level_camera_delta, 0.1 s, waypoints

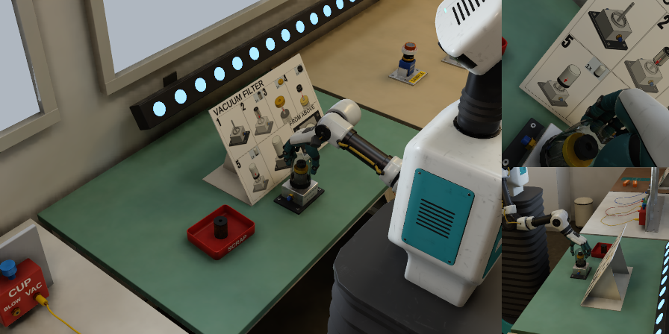R 138 1043 1325, 1 100 1, -82 0 57, 61, tips 15 9 124, 21 85 125, 4 85 126, -13 85 121, -27 87 109. Base. Camera 1161, 0 62 78, 100 0 0

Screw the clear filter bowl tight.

R500500501499424500501t499500500i500500500m500500500r500500500l500499500 B500500500
